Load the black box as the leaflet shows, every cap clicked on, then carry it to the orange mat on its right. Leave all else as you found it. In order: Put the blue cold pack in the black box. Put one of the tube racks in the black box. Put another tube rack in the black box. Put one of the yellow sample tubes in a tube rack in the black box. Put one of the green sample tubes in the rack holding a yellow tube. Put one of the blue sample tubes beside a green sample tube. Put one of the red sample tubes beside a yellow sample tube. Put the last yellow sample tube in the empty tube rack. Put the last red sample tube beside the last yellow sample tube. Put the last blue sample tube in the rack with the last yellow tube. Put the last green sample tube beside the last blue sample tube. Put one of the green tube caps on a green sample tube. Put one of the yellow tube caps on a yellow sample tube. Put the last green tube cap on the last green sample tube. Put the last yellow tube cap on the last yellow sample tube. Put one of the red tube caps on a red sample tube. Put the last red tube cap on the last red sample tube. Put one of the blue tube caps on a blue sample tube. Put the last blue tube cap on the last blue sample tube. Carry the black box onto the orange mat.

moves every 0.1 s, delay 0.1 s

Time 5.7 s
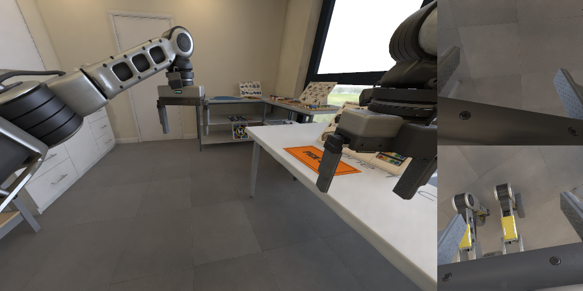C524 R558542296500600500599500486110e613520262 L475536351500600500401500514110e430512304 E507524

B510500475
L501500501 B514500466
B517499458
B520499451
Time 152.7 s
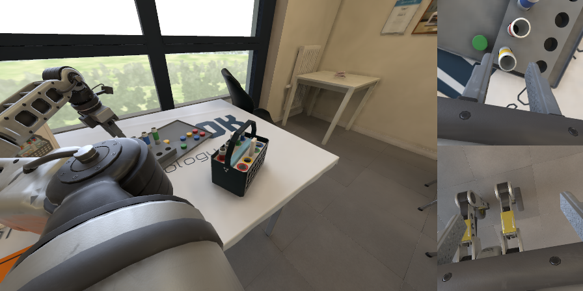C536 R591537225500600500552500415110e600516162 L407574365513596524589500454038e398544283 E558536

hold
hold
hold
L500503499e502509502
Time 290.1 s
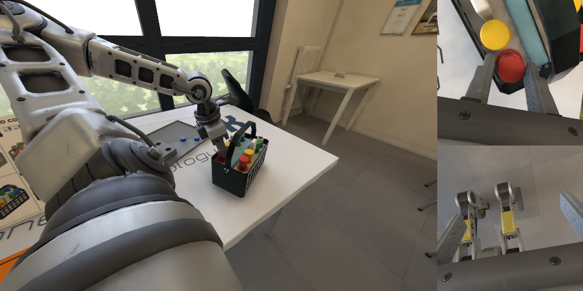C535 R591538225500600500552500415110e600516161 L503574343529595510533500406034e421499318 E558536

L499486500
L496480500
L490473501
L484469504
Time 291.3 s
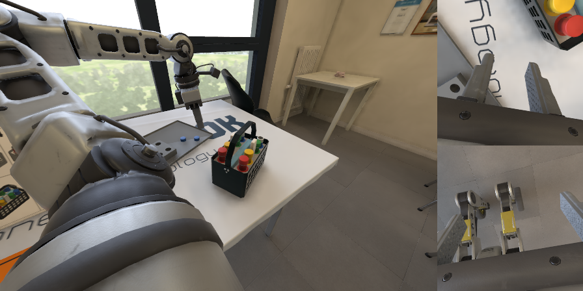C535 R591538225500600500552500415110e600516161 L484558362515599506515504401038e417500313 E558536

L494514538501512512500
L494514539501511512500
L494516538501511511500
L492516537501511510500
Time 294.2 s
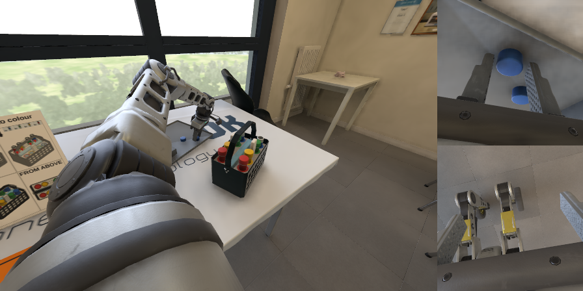C535 R591538225500600500552500415110e600516161 L470607413471595511463500407038e459522348 E558536

hold
hold
L500500500500500500462
hold
hold
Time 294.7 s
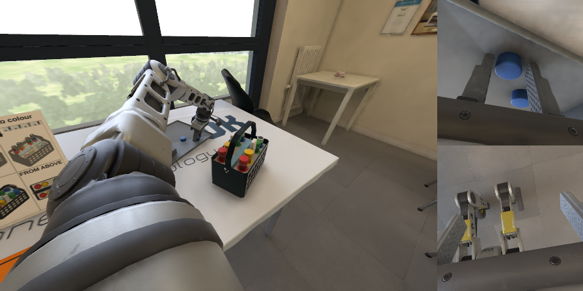C535 R591538225500600500552500415110e600516161 L470607413471595512462500407029e460522348 E558536

hold
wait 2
L500494500
L500487500
L500480500
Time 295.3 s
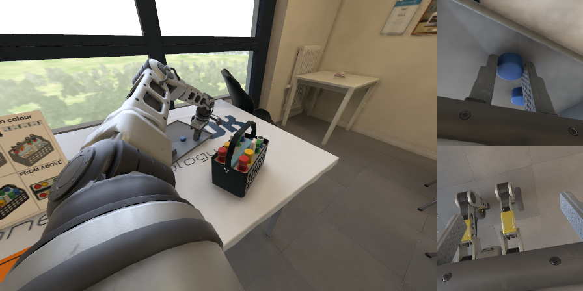C535 R591538225500600500552500415110e600516161 L470606413471595512462500407029e459521348 E558536

L500474499
L504469497500497500500
L510467493500494500500
L518465488500492501500
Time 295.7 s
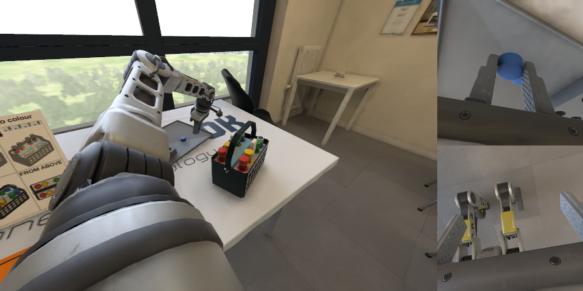C535 R591538225500600500552500415110e600516161 L472594412471595511465500406029e456517346 E558536

L525464483499492501500
L531463476499492500500
L533463472500492500500
L532465473500491500500
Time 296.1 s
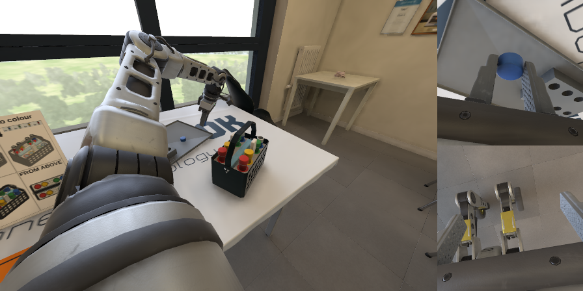C535 R591538225500600500552500415110e600516161 L481581405470595508475500403029e458508344 E558536

L530468476499490500500
L530469477499489500500
L530468476500488500500
L531468476500488500500
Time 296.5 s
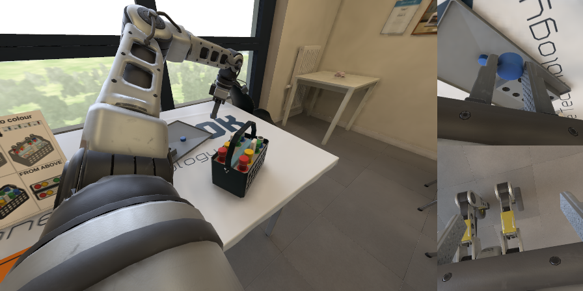C535 R591538225500600500552500415110e600516161 L496564393468595503491500400029e463499341 E558536

L531469476500488499500
L531474475499487499500
L532480474499487500500
L536489474500489500500
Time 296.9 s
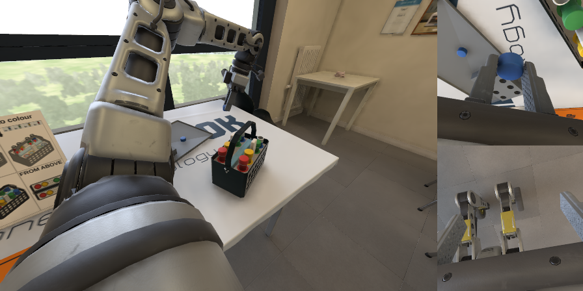C535 R591538225500600500552500415110e600516161 L507553383469595498508500400029e470492337 E558536

L540496473500490500500e525496496
L544499472500491500500e526503500
L546499473500491499500e527507501
L542499477500492499500e527508500
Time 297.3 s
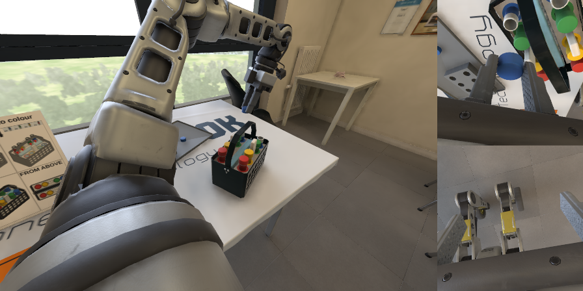C535 R591538225500600500552500415110e600516161 L526550370469595493524500403029e481490335 E558536

L535502481499492500500
L526518485e517513504
L517534489500498499500
L504537495
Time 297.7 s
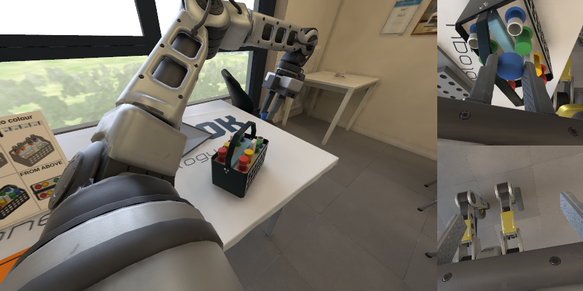C535 R591538225500600500552500415110e600516162 L540555362470595489533500406029e492494336 E558536

L494529499
L493523501
L496519501
L498513501
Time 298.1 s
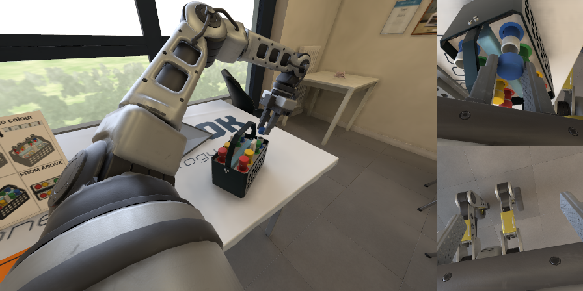C535 R591539225500600500552500415110e600516161 L539567362471595489533500406029e491498338 E558536

L499507501
L500503500
hold
hold
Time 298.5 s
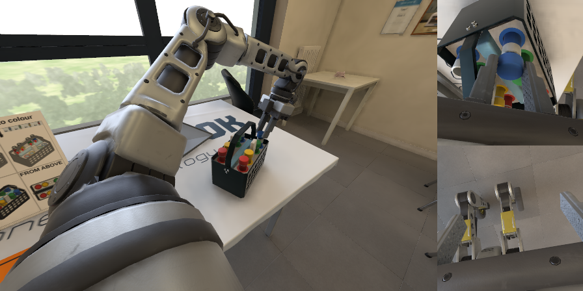C535 R591539225500600500552500415110e600516161 L539570362471595489533500406029e490500339 E558536

L500500500
hold
L500502500
L499503500500500501500
L499504500
L499503499
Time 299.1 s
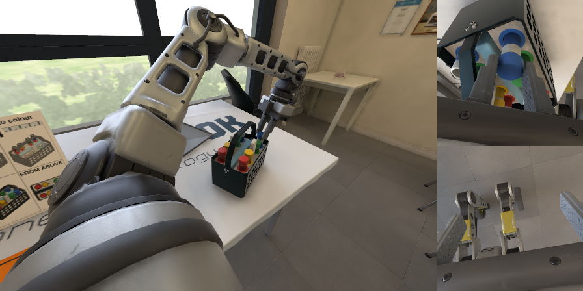C535 R591539225500600500552500415110e600516161 L538571362471595489533500406029e491500339 E558536

hold
hold
hold
L500500501
L500501501
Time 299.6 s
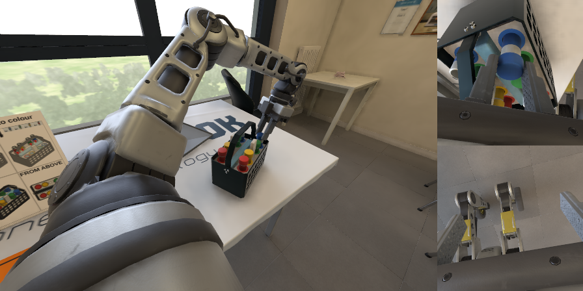C535 R591539225500600500552500415110e600516161 L538572362471595489533500406029e491500339 E558536

L500502500
L500503500
L500504500
L499504501
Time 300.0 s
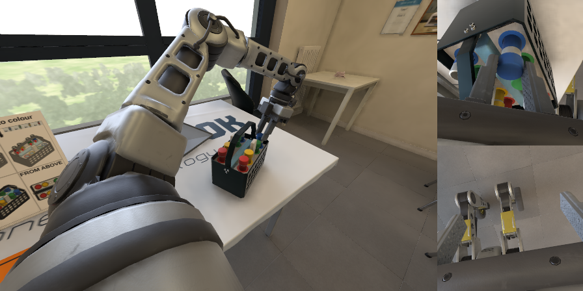C535 R591539225500600500552500415110e600516161 L538573362470595489533500406029e491500339 E558536

L499504501
L500503500
hold
hold
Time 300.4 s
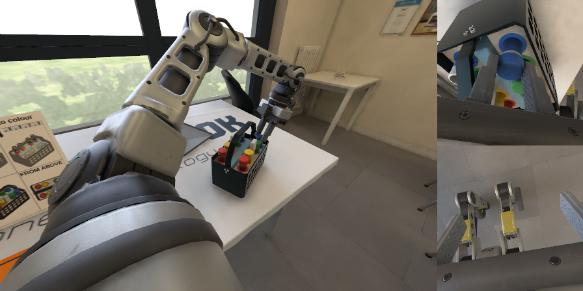C535 R591539225500600500552500415110e600516161 L538574362470595489533500406029e491501340 E558536

L500500500
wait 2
L500501500
L500502500
L499503499
L499504499e498504502
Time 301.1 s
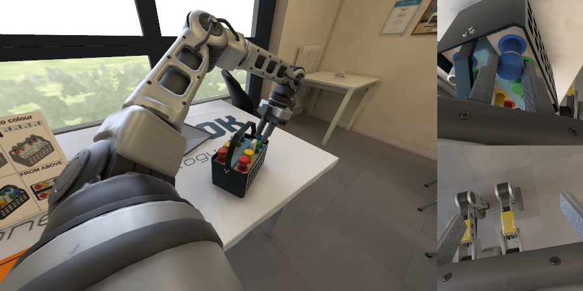C535 R591539225500600500552500415110e600516161 L538574362471595489533500406029e491501340 E558536

L500505500
L500506500500500501500
L500507500
L499507500
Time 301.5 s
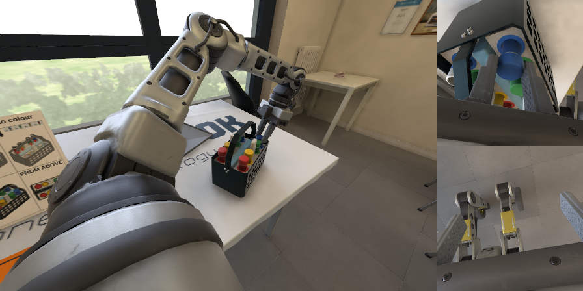C535 R591538225500600500552500415110e600516162 L538575362470595490533500406029e491502340 E558536

L499507500500500500500
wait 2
L499506500
L499504500
L499501500
L499498500
L500497499
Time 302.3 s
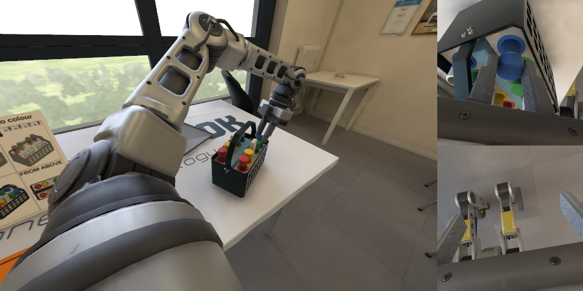C535 R591538225500600500552500415110e600516161 L538574362470595490533500406029e491501340 E558536

L500496499
hold
hold
L500499500
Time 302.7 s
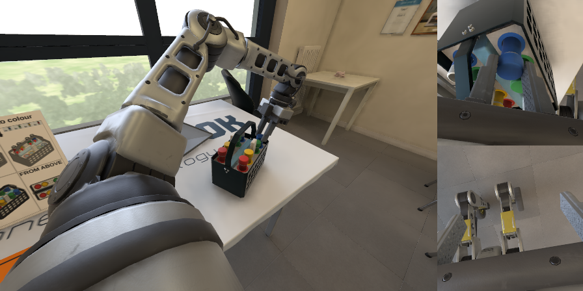C535 R591538225500600500552500415110e600516161 L538573361470595490533501406029e491501340 E558536

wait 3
L500501500
L500503500
L500504500
L500504500
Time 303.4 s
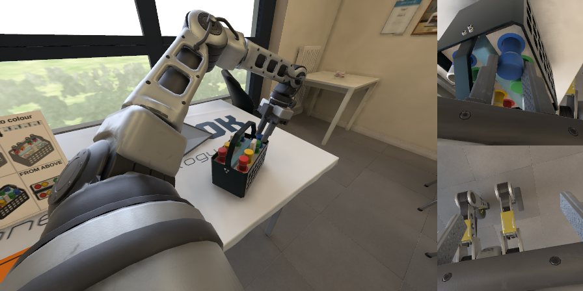C535 R591538225500600500552500415110e600516161 L538574361470595490533500406029e491501340 E558536

hold
hold
hold
L500500500500500500515
L500500500500500500505
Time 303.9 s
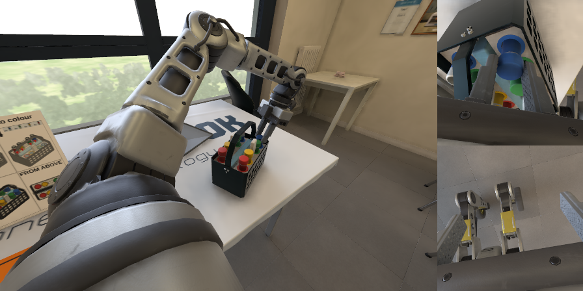C535 R591538225500600500552500415110e600516161 L538574361470595490533501406029e491501340 E558536

hold
L500500500
hold
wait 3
L500498500
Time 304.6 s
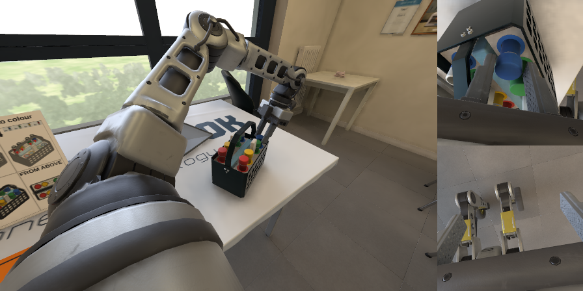C535 R591538225500600500552500415110e600516161 L538574361470595490533501406034e491501340 E558536

L500494500
L502486500
L504479500
L506471501
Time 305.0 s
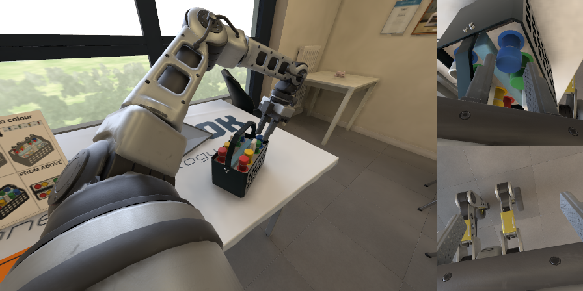C535 R591538225500600500552500415110e600516161 L538572361470595490533500406034e491500339 E558536

L506465501500500500504
L504459501
L500459501
L491472505500502500500
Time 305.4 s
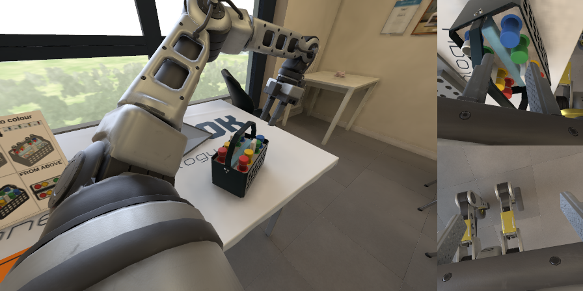C535 R591538225500600500552500415110e600516161 L541555362471595490533501406038e492496336 E558536

L481488510500503500500
L467497518500503500500
L458498524500504500500e465504510
L452498527499504500500
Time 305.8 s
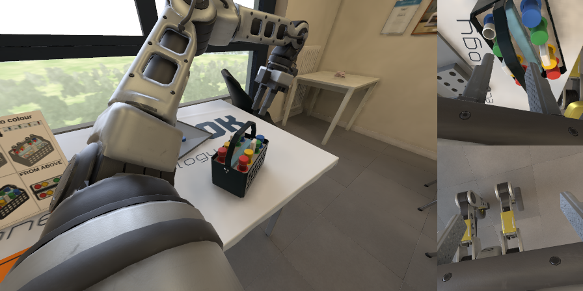C535 R591538225500600500552500415110e600516161 L530549367470595492530501404038e486493336 E558536

L451499527499504501500
L455501525500504501500
L461504522501504500500
L464509520500503500500
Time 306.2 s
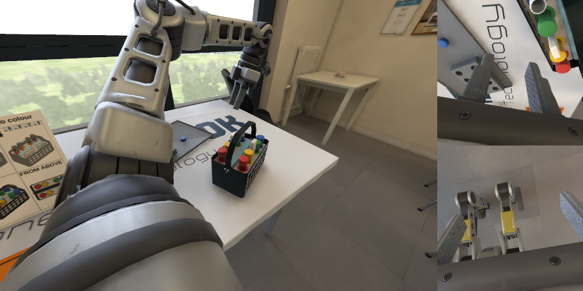C535 R591538225500600500552500415110e600516161 L511549379470595493524500403038e471496340 E558536

L464514519500503501500
L464518520500503501500
L464521520500504500500
L464525519500504500500
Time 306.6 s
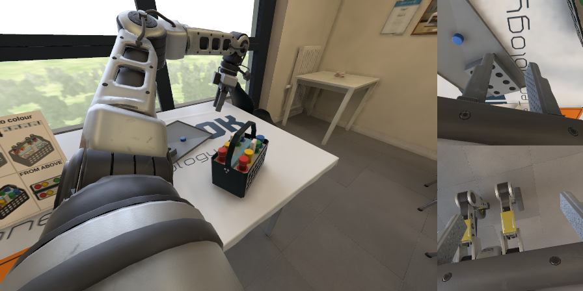C535 R591538225500600500552500415110e600516161 L496556387469595494519500402038e461500341 E558536

L465527518501504500500
L467527519501503500500
L468527519500503500500e486521503
L466527520500503500500
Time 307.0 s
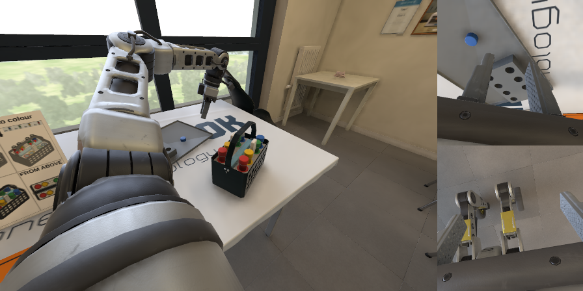C535 R591538225500600500552500415110e600516161 L481567395470595496514500401038e452508343 E558536

L464527520500503500500
L462527521500503500500
L462529521500503500500
L465530520501502501500
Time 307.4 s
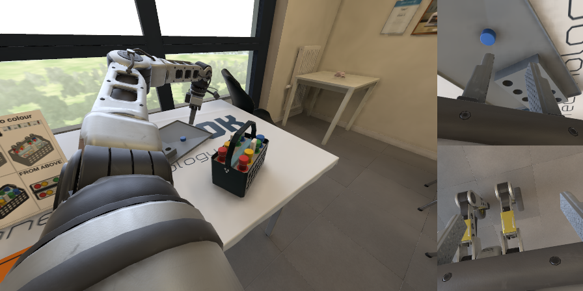C535 R591538225500600500552500415110e600516162 L465578404470595496509499400038e447516344 E558536

L469529518501502501500
L477528514501503500500
L485527509500503500500
L493525504
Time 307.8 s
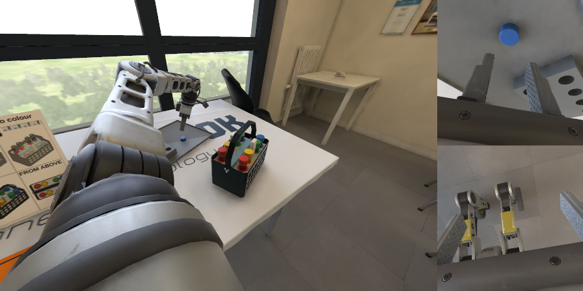C535 R591538225500600500552500415110e600516161 L453591411469595498506500400038e448521345 E558536

L499522502
L501518501
L502512500
L501506500
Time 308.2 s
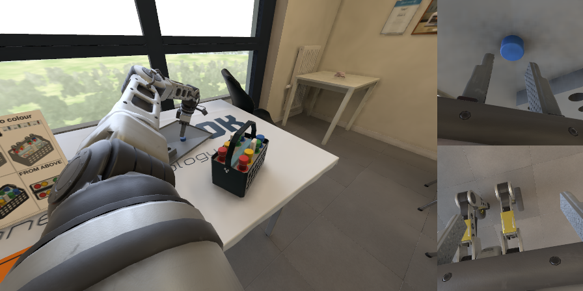C535 R591538225500600500552500415110e600516161 L452600412469595498505499400038e452524347 E558536

hold
hold
hold
L500504500
L499508500
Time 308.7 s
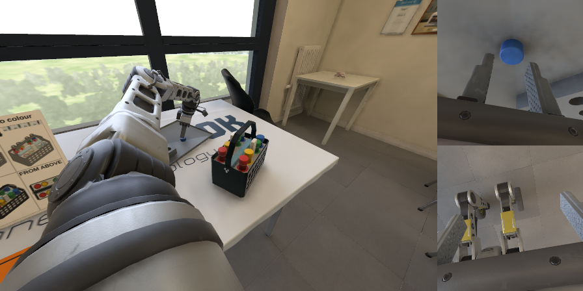C535 R591538225500600500552500415110e600516161 L453600412469595498505500400038e452525347 E558536

L499510500
L500511500501500499500
L501510500
L500508499
